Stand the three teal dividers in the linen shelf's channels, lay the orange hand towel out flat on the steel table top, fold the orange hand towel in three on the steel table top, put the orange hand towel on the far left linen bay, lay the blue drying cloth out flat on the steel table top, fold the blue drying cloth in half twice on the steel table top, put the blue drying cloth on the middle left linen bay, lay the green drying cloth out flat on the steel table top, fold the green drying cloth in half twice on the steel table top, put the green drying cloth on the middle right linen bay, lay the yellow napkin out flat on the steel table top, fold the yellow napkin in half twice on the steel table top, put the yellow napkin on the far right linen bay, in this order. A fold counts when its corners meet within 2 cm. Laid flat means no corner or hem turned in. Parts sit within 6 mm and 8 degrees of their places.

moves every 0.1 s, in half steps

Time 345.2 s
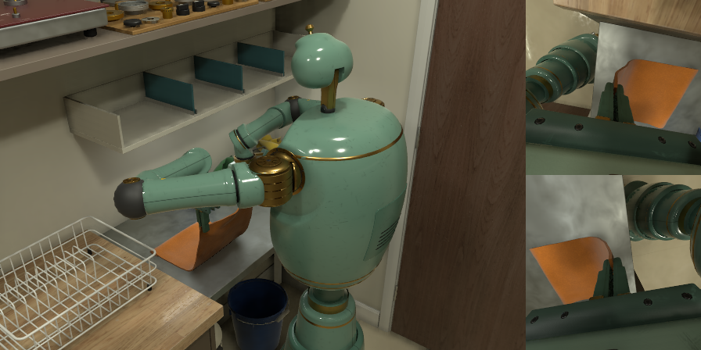C529 R485719612505600496581494441003e526665672 L453719572504600496425506566003e424654508

R462454530513500517500 L460454529514500515500
R462452530513500519500e497470503 L458454531515500517500
R458450531516500521500 L459450533515500519500
R461452533516500521500 L461448533518500520500
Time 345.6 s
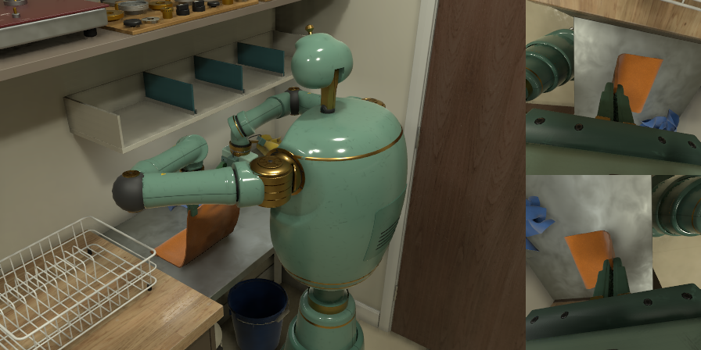C529 R476709619490599507580512442003e525658673 L444708579491599507425489565003e424649507

R461450533516500521500 L462450530518500520500
R462452528516500521500 L464454530518500520500
R462456528518500522500 L466456529520500520500
R464460528519500524500 L468458527520500522500
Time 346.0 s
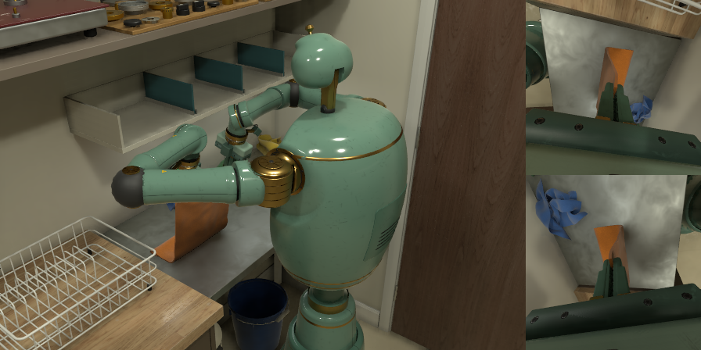C529 R468699626475595518577531444003e525651674 L436699585477595520428469562003e425645506

R468460527519500526500 L468460527521500526500
R470460528520500528500e502490501 L468460527523500527500
R472460526522500528500e502494501 L469462524523500527500
R473462523522500528500 L472464522523500525500
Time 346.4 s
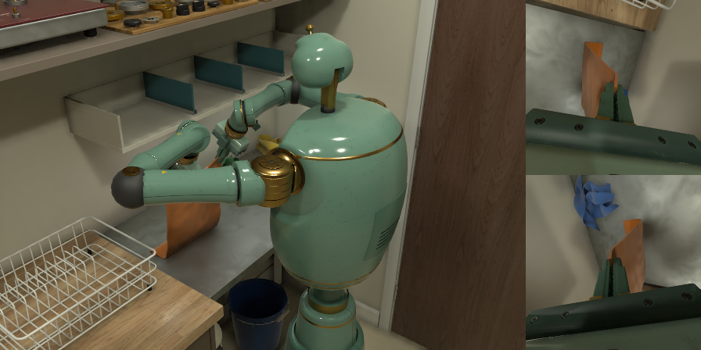C529 R461690631457584532568554451003e525648674 L429690591459584535436446556003e425645504

R474462521522500528500 L474464519523500525500
R476466521520500528500 L476466519523500525500
R474466521520500530500 L476466521523500527500
R476468521522500528500 L476468521523500527500
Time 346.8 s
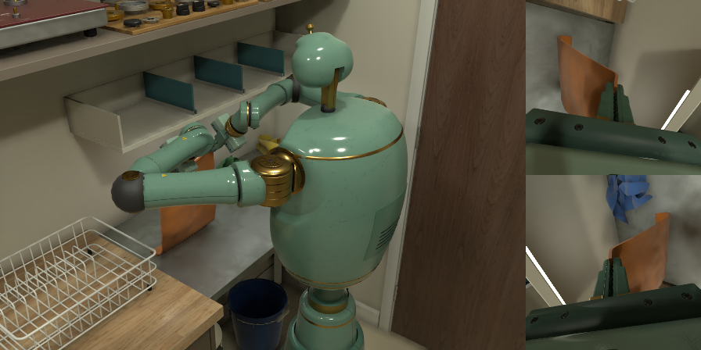C529 R455683636440568543555573460003e525647674 L423683595445568548449427545003e425646503

R478470520522500528500 L476470519523500525500
R478472518522500528500 L477472516523500525500
R480476518520500528500 L481474515523500527500
R481476515520500528500 L481476515523500527500
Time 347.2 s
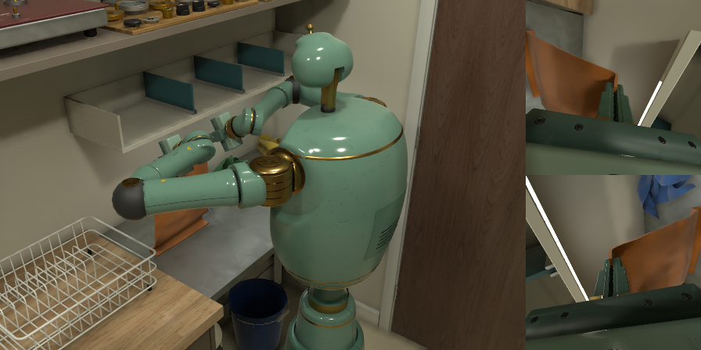C529 R450677640428547552538588472003e525648674 L418677599433547558464412531003e426650501

R483474515522500528500 L479476516523500525500
R483474513522500528500 L480476518523500525500
R481476513520500528500 L480474518523500525500e500516502
R478476518519500526500 L478474518521500526500e499512504
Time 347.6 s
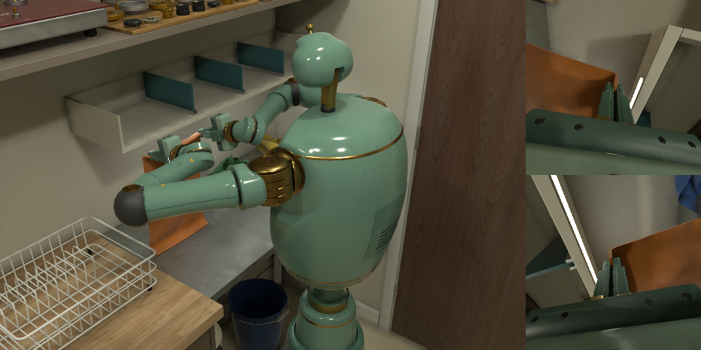C529 R447673643422526557521596484003e525650674 L414673602427527563479404518003e426655501

R478476520516500523500 L478476518520500522500
R482480517513500517500 L481482515515500517500
R485484512509500512500 L486486512511500512500
R493492506506500507500 L493492506506500507500
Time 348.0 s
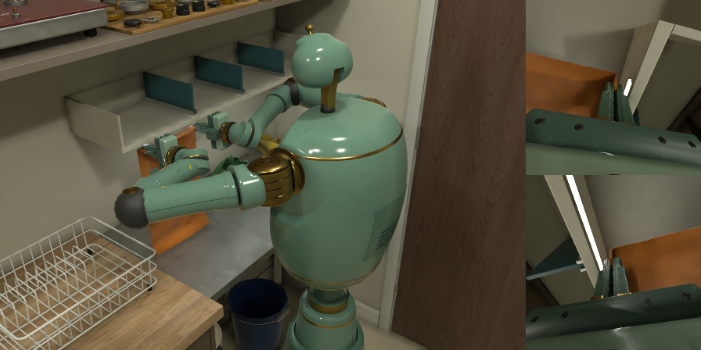C529 R442668647420509559508600494003e525649674 L410669606425510565493400506003e426657503

hold
R502498500 L502498500500500502500
hold
hold
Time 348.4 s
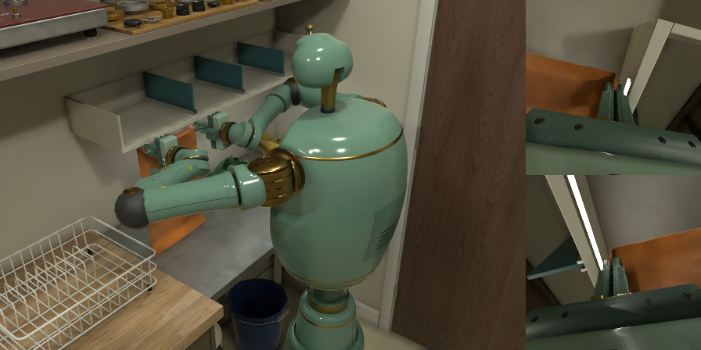C529 R442668647419509559507600495003e525649674 L410668606425509565494400506003e426657503

hold
hold
hold
hold
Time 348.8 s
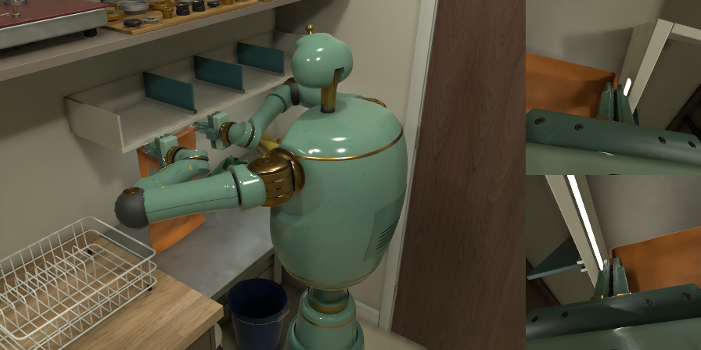C529 R442668647419509559507600495003e525649674 L410669606425509565493400506003e426657503

hold
hold
hold
hold
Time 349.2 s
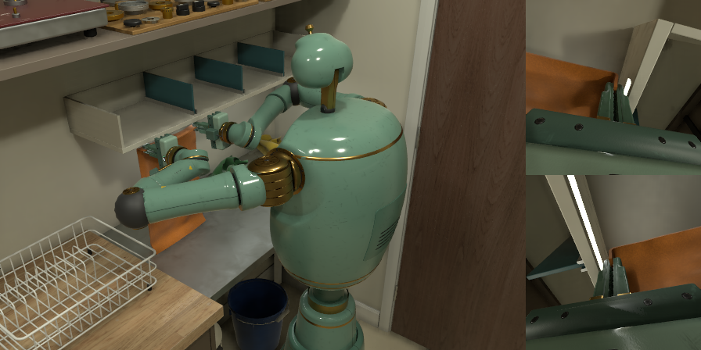C529 R442668647419509559507600495003e525649674 L410669606425509565493400506003e426657503

hold
hold
hold
hold
R505498495498500499500 L505496497499500496500
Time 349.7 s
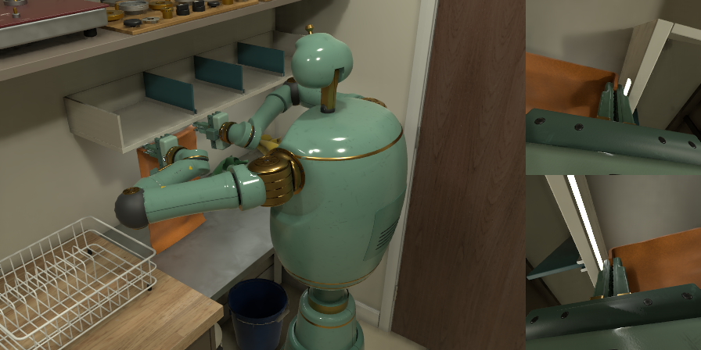C529 R442668647419509559507600495003e525649674 L410669606425509565493400506003e426657503

R512496489494500493500 L510496491494500493500
R519496485491500488500 L519496485489500490500
R522496482490500484500e500490500 L524494479488500486500
R524498479487500483500e500488500 L528496478485500483500
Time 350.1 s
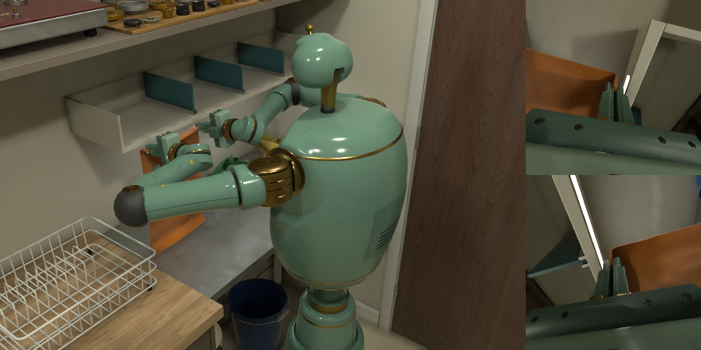C529 R445668644420519557516598489003e525649674 L413668603426519564486402512003e426655501

R526500479484500479500 L528500478482500480500
R526506479484500477500 L526506481480500478500
R526510481484502477500 L524508481480500478500
R522512482484502477500 L522512482482500480500
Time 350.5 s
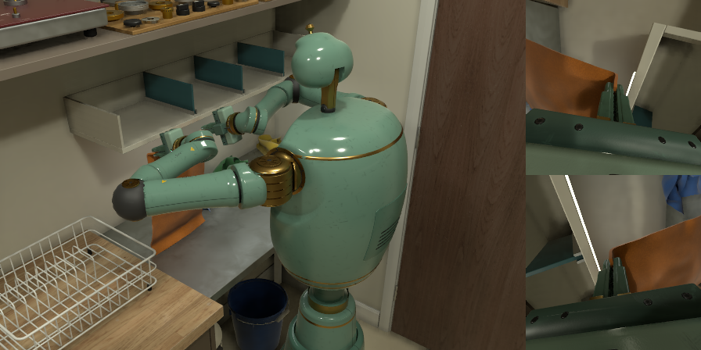C529 R451669639425538554531592478003e525647674 L419669599430538561471408525003e426650500

R519512485484500479500 L520514482483500482500
R516512490488500485500 L515512488486500485500
R513510493491500490500 L513510493491500488500
R505506497494500493500
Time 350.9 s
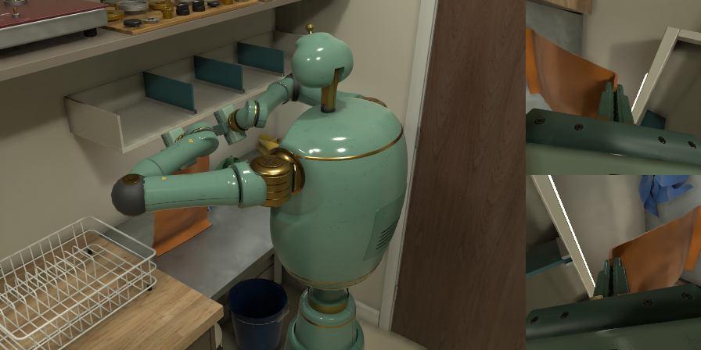C529 R454672637430551551541586470003e525645674 L422671596435551557462414533003e426647500

L501500498498500499500
hold
R502498500
hold
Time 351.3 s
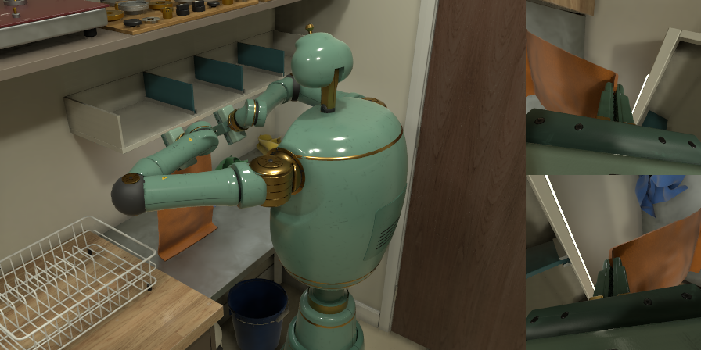C529 R454672637431553550543585469003e525645674 L422672596436553556461415535003e426647500

hold
hold
hold
hold
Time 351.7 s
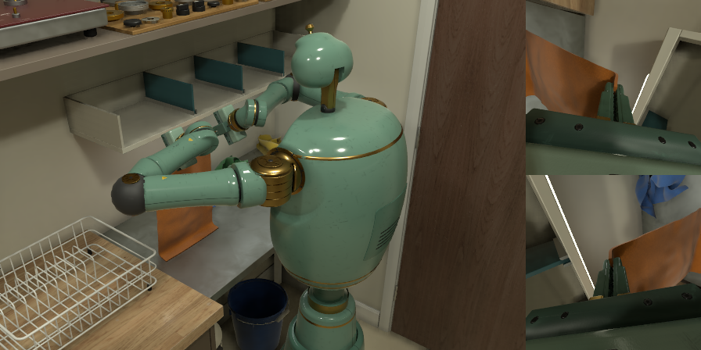C529 R454672637431553550543585469003e525645674 L422672596436553556461415535003e426647500

hold
hold
hold
hold
